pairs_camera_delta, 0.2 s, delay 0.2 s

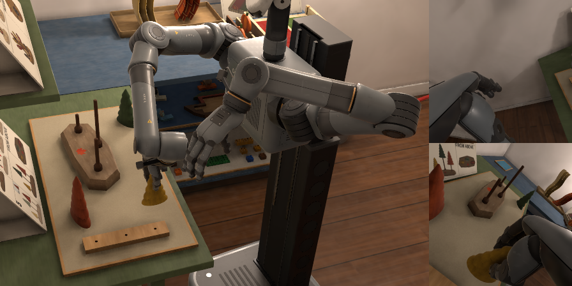R -174 110 1775, -5 81 59, -41 -55 73, 21, tips 17 27 123, 25 63 124, 6 64 124, -13 41 58. L -14 36 1433, -5 80 59, 72 -38 58, 96, tips 17 13 122, 29 -106 123, 6 -107 125, -18 -107 121. Camera 1297, 5 -80 -59

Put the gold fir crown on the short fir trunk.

R: position x=-34 y=-77 z=-27 rotation rx=+1.0 ry=-9.8 rz=-7.3 grip=-15 thumb thumb_x=+1 thumb_y=+11 thumb_z=-3 index index_x=-1 index_y=-6 index_z=-2 middle middle_x=+0 middle_y=-7 middle_z=-3 ring ring_x=+0 ring_y=+0 ring_z=+0 | L: position x=+0 y=+0 z=+0 rotation rx=+0.0 ry=+0.0 rz=+0.0
